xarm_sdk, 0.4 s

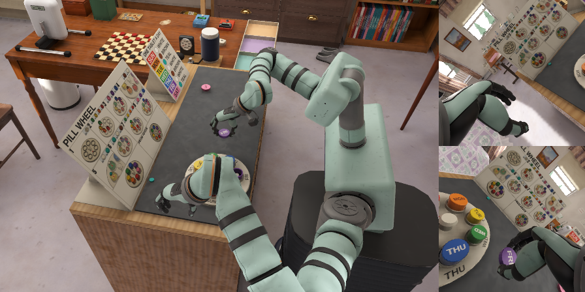R 485 -96 98, 1 -1 -100, 100 3 1, 33, tips 12 17 104, 18 62 105, 3 63 105. L 510 299 209, -1 0 -100, -100 7 0, 45, tips 13 -11 105, 18 -69 106, 3 -68 105. Camera 325 713 881, 15 -68 -72, -98 -22 1
right.set_servo_cartesian([485.2, -95.7, 98.1, 179.3, 0.3, 91.7])
right.set_gripper_position(346)
right.move_thumb(12.3, 16.8, 104.1)
right.move_index(18.4, 61.5, 105.1)
right.move_middle(2.9, 62.9, 105.0)
left.set_servo_cartesian([510.1, 299.5, 209.1, 179.7, -0.2, -94.1])
left.set_gripper_position(477)
left.move_thumb(12.6, -10.6, 104.7)
left.move_index(18.2, -68.5, 105.6)
left.move_middle(3.2, -68.3, 105.2)

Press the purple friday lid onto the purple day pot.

right.set_servo_cartesian([436.8, -12.6, 89.7, 179.6, -0.2, 96.2])
right.set_gripper_position(186)
right.move_thumb(13.3, 33.2, 101.1)
right.move_index(17.1, 50.5, 103.0)
right.move_middle(4.0, 57.3, 104.0)
left.set_servo_cartesian([510.0, 299.9, 209.2, 179.8, -0.2, -94.1])
left.set_gripper_position(481)
left.move_thumb(12.7, -9.9, 104.7)
left.move_index(18.2, -68.7, 105.6)
left.move_middle(3.2, -68.7, 106.0)
